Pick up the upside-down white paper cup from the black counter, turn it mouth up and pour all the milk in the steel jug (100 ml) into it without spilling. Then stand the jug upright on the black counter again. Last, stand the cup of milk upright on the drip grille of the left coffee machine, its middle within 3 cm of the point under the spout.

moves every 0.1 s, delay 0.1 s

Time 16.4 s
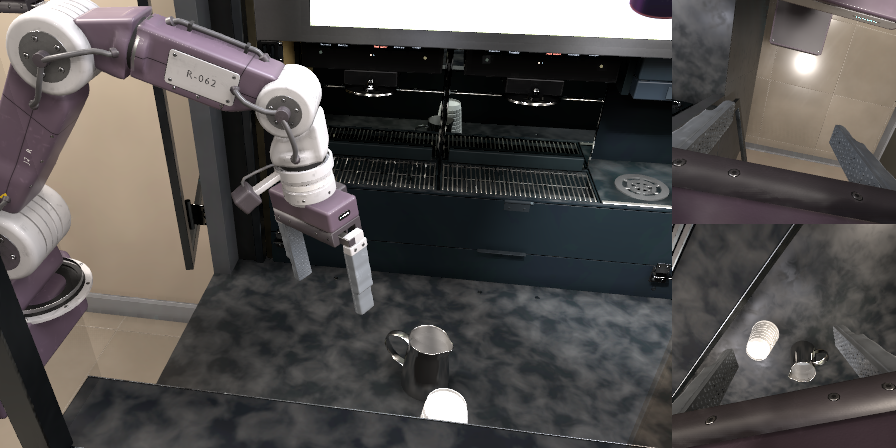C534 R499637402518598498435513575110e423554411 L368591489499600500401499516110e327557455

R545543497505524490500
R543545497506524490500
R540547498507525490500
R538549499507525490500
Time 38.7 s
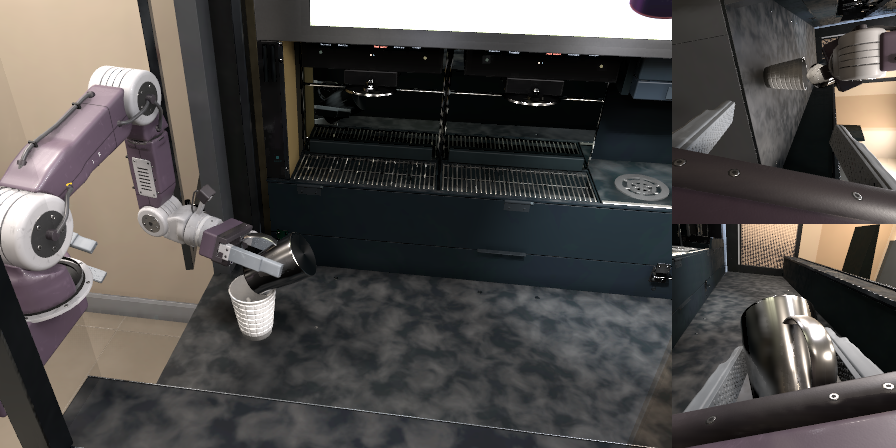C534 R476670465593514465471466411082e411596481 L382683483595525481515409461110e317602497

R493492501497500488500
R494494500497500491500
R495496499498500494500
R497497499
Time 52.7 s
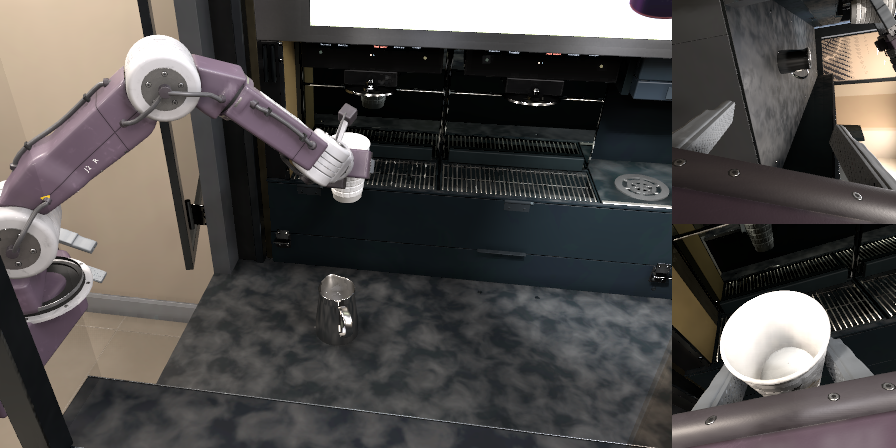C534 R504642506517550585598500480072e442571432 L382683482595525481515409461110e317602497

R511502536500502500500
R512501539
R511500540501502500500
R511501538501503499500
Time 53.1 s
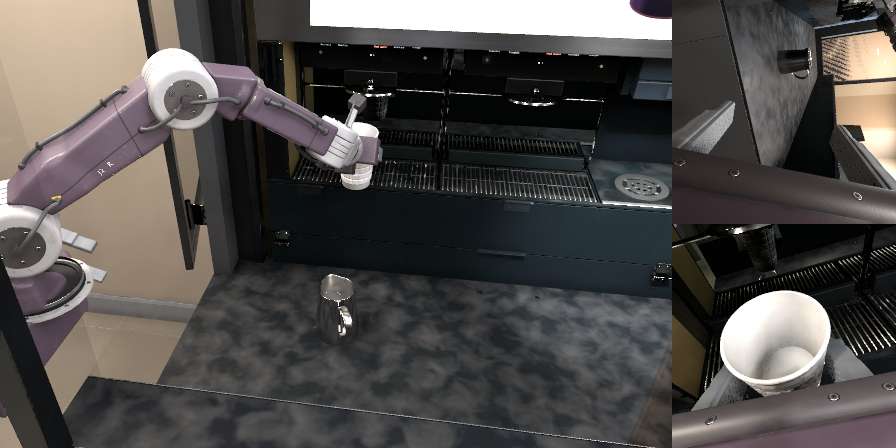C534 R509644522518551584598500478072e444578440 L382683483595525481516409461110e317602497

R510501535
R508501531
R506502526
R505503522
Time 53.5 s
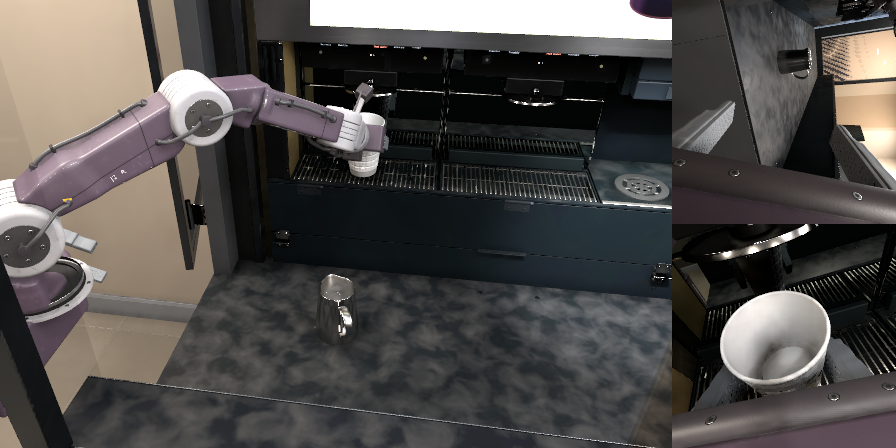C534 R513645537520551584597500476072e446588448 L382683483595525481516409461110e317602497

R503504515
R502506509
R500505504
R499504500
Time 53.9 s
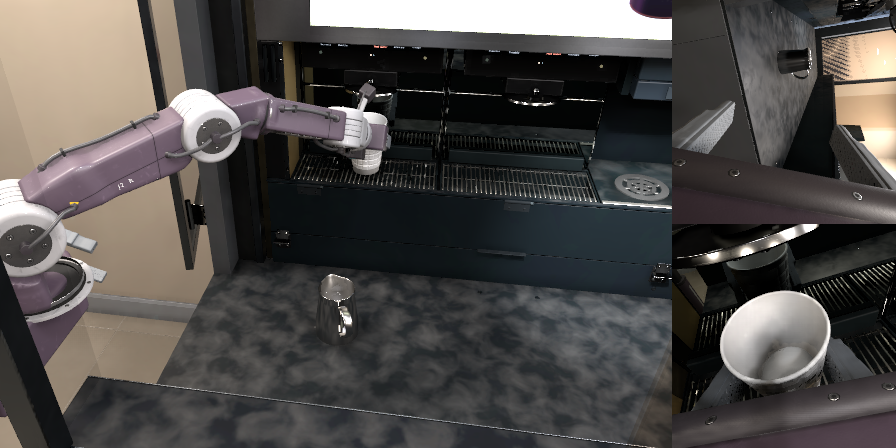C534 R514648543521550584597500476072e448597452 L382683483595525481515409461110e317602497

hold
R498502498500500500538
R499502499
hold
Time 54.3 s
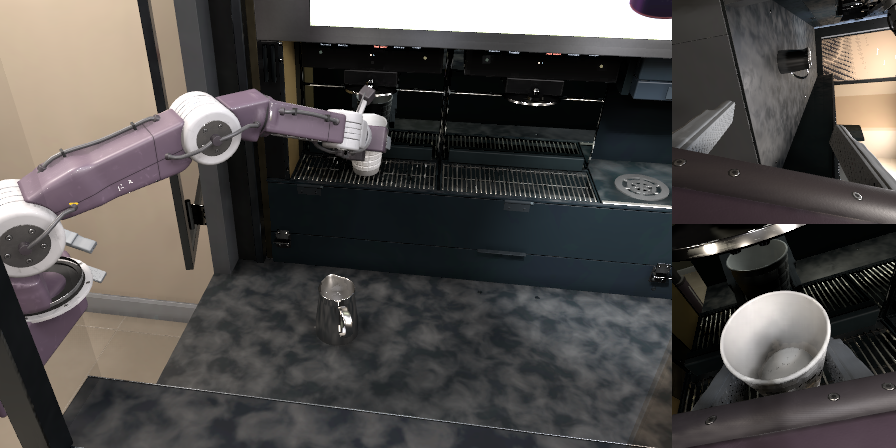C534 R514649543521550584597500476077e448598452 L382683482595524481515409461110e317602497

hold
hold
hold
hold
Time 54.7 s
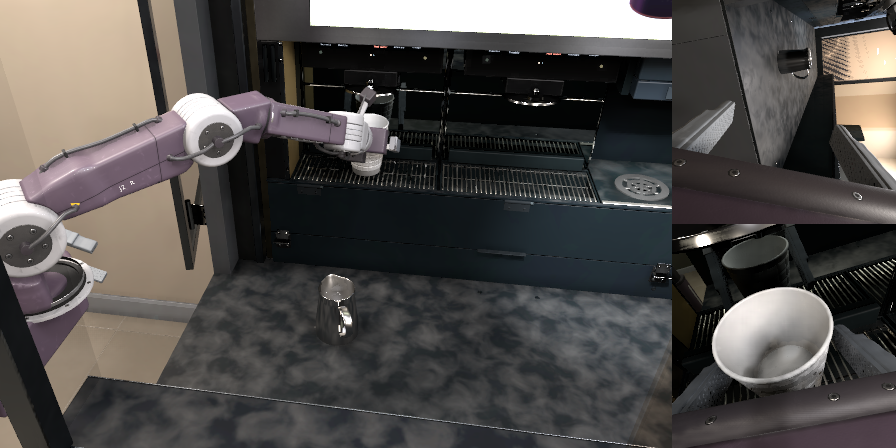C534 R515650543521550584597500476110e448598453 L382683483595525481515409461110e317602497

hold
R498498499
hold
hold
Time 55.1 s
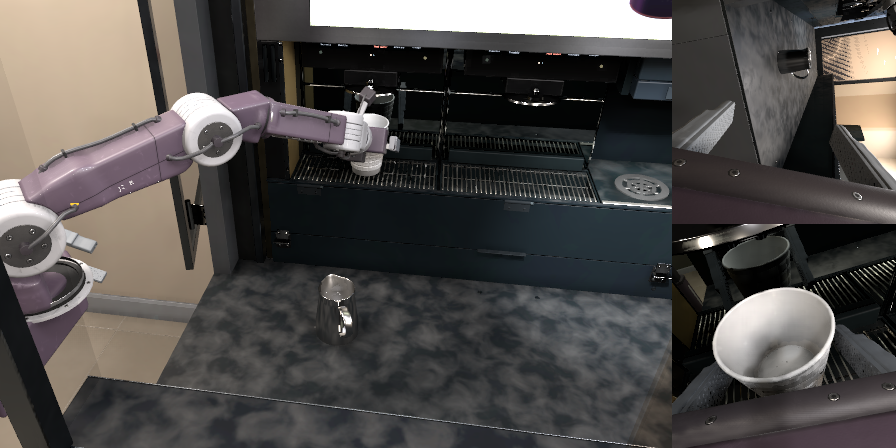C534 R514649543521550584597500476110e448598453 L382683483595525481515409461110e317602497

R498498499
hold
hold
R497498494
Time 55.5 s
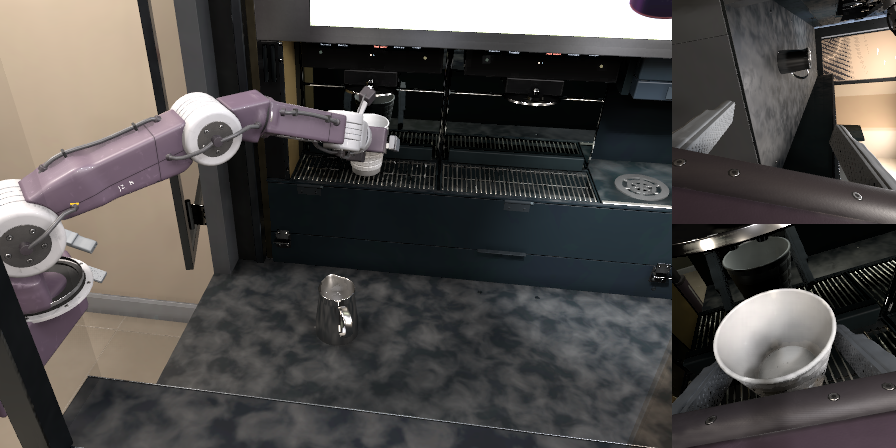C534 R514649543521550584597500476110e448598453 L382683483595525481515409461110e317602497

R496497488
R493496478
R491495469
R488491458
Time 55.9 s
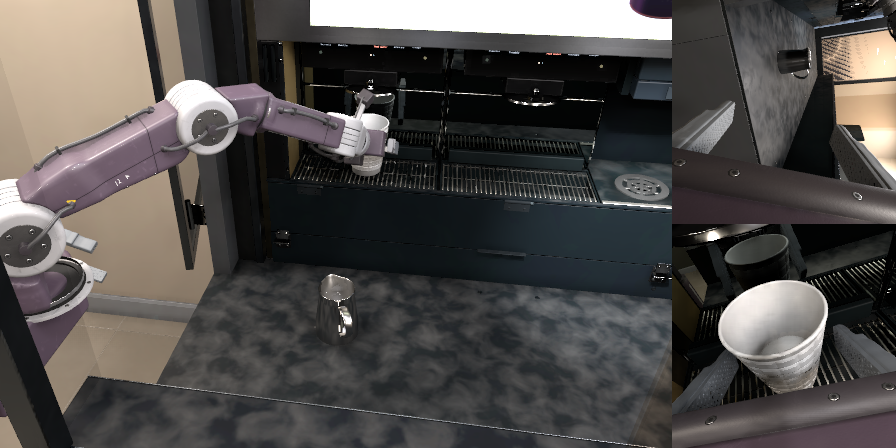C534 R513648535521550584597500476110e447589448 L382683483595524481515409461110e317602497

R486488451
R485487449
R485487453
R488489465
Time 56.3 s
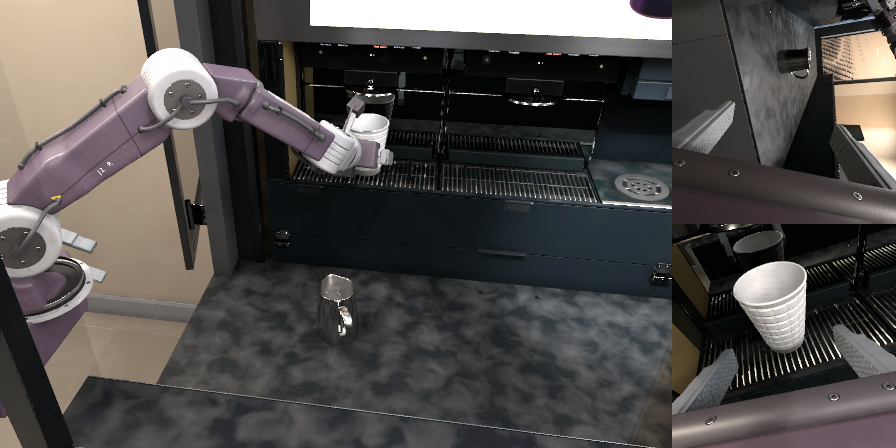C534 R508644517522549584597499475110e444577440 L382683482595524481515409461110e317602497

R491493477
R495497489
hold
hold
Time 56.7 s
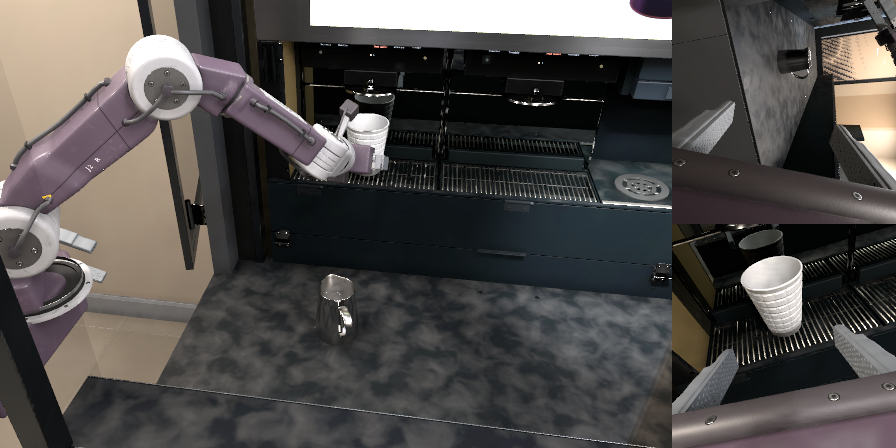C534 R506642509521550584597500476110e442571434 L382683482595524481515409461110e317602497

hold
hold
hold
hold
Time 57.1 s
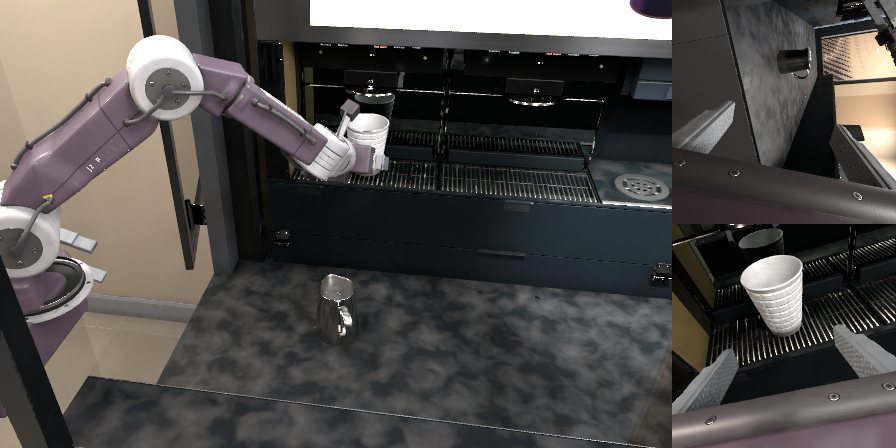C534 R506642509521550584597500476110e442571434 L382683483595525481515409461110e317602497

hold
hold
hold
hold
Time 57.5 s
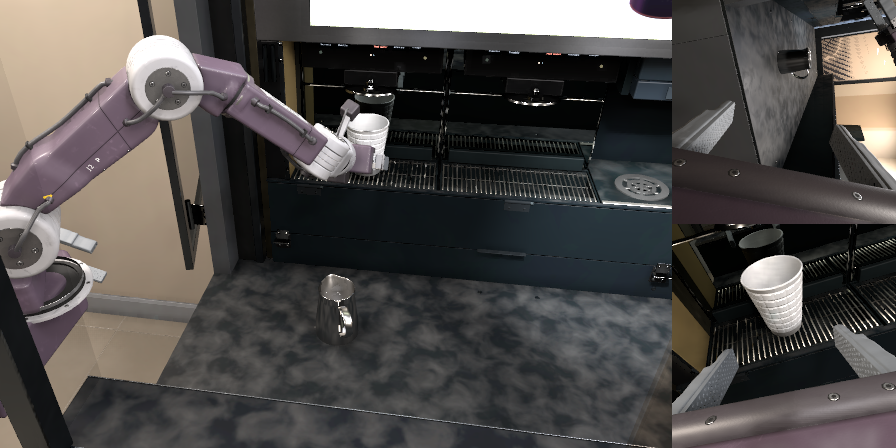C534 R506642509521550584597500476110e442571434 L382683483595525481515409461110e317602497

hold
hold
hold
hold
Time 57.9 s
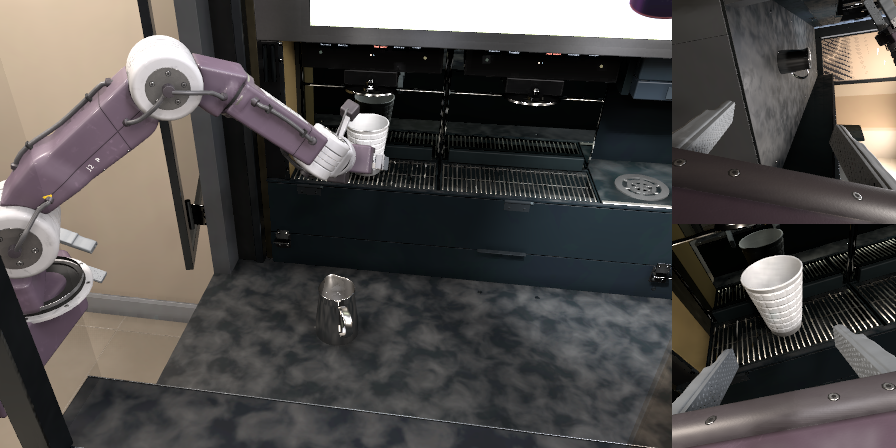C534 R506642509521550584597500476110e442571434 L382683483595525481515409461110e317602497

hold
hold
hold
hold
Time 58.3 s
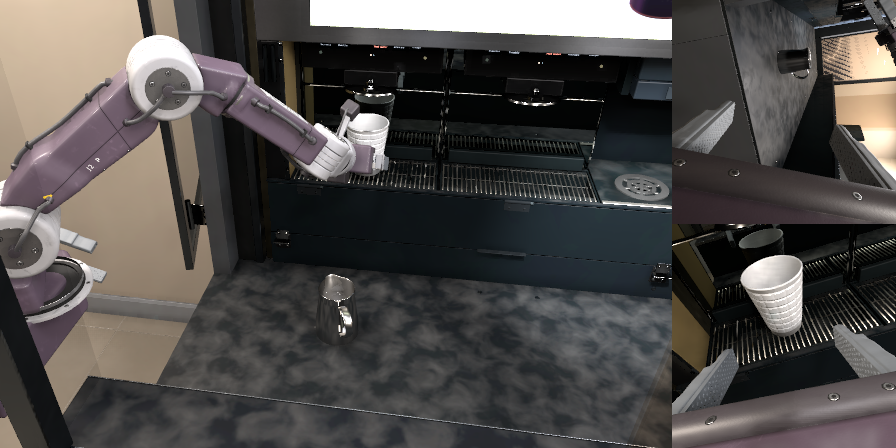C534 R506642509521550584597500476110e442571434 L382683483595525481515409461110e317602497

done
